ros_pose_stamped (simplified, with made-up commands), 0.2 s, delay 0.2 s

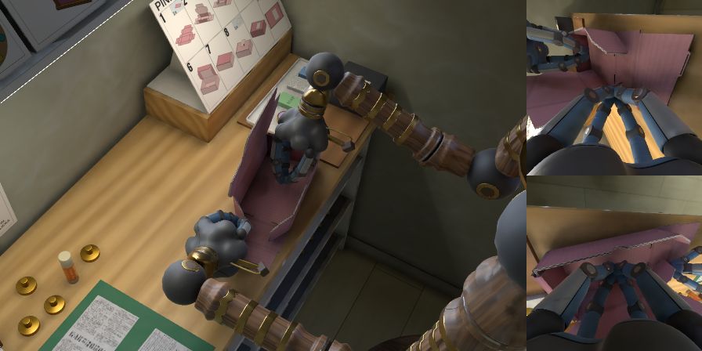R 593 -121 849, 7 32 -95, 64 71 29, 3, tips 0 -11 180, 7 0 177, 3 12 181, -7 2 180. L 615 62 841, 16 -85 -50, -76 22 -61, 0, tips 0 10 179, 9 0 180, 0 -9 180, -9 0 180. Base. Camera 171 737 1983, 32 -56 -77, -85 -53 4
right_pose: {position: {x: 0.5928, y: -0.1213, z: 0.8493}, orientation: {x: -0.341, y: -0.926, z: -0.163, w: 0.022}}
right_gripper: {position: 0.0028}
right_thumb: {thumb_x: 0.0000, thumb_y: -0.0105, thumb_z: 0.1804}
right_index: {index_x: 0.0071, index_y: -0.0003, index_z: 0.1774}
right_middle: {middle_x: 0.0033, middle_y: 0.0119, middle_z: 0.1812}
right_ring: {ring_x: -0.0068, ring_y: 0.0021, ring_z: 0.1797}
left_pose: {position: {x: 0.6150, y: 0.0618, z: 0.8415}, orientation: {x: 0.406, y: -0.766, z: 0.476, w: 0.147}}
left_gripper: {position: 0.0000}
left_thumb: {thumb_x: 0.0000, thumb_y: 0.0101, thumb_z: 0.1794}
left_index: {index_x: 0.0091, index_y: 0.0004, index_z: 0.1802}
left_middle: {middle_x: 0.0002, middle_y: -0.0094, middle_z: 0.1805}
left_ring: {ring_x: -0.0090, ring_y: 0.0002, ring_z: 0.1805}
base: {forward: 0.0000, left: 0.0000, turn_left: 0.000}

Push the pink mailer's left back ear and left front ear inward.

right_pose: {position: {x: 0.5797, y: -0.1029, z: 0.8490}, orientation: {x: -0.341, y: -0.926, z: -0.163, w: 0.021}}
right_gripper: {position: 0.0000}
right_thumb: {thumb_x: 0.0000, thumb_y: 0.0156, thumb_z: 0.1632}
right_index: {index_x: -0.0239, index_y: -0.0003, index_z: 0.1544}
right_middle: {middle_x: -0.0001, middle_y: -0.0266, middle_z: 0.1529}
right_ring: {ring_x: 0.0275, ring_y: -0.0001, ring_z: 0.1519}
left_pose: {position: {x: 0.6148, y: 0.0618, z: 0.8416}, orientation: {x: 0.405, y: -0.766, z: 0.477, w: 0.147}}
left_thumb: {thumb_x: 0.0000, thumb_y: -0.0147, thumb_z: 0.1626}
left_index: {index_x: -0.0277, index_y: 0.0004, index_z: 0.1523}
left_middle: {middle_x: 0.0002, middle_y: 0.0275, middle_z: 0.1526}
left_ring: {ring_x: 0.0279, ring_y: 0.0003, ring_z: 0.1525}
base: {forward: 0.0000, left: 0.0001, turn_left: 0.000}
